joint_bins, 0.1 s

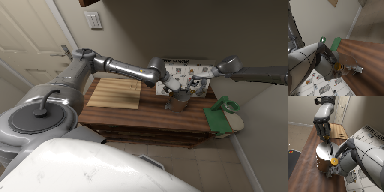R joints 93 37 -126 60 -2 61 97, 659 -81 177, -34 2 -94, 6 100 0, 22, tips 14 24 134, 17 78 136, 7 47 80, -11 43 71. L joints 64 54 -73 125 62 -45 -12, 571 45 178, 34 -2 -94, 6 100 0, 22, tips 14 -24 134, 16 -78 135, 7 -47 80, -11 -44 71. Torso joints 727. Base. Head 25 51. Camera 126 33 660, 57 27 -78, 43 -90 0

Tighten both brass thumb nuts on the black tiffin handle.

128 128 128 128 128 128 128 53 128 129 128 128 127 128 128 128 128 128 128 128 128 128 128 128 128 128 128 54 128 128 128 128 129 128 128 128 128 128 128 128 128 128 128 128 128 128
